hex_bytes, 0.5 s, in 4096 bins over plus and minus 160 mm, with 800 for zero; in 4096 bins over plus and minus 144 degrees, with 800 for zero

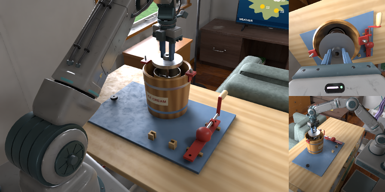R 66 444 935, 0 100 1, 69 0 -72, 33. Base. Camera 705, -3 56 83, 100 5 0

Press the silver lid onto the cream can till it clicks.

8017FC8EC7FA7FD7F9CA0800800800
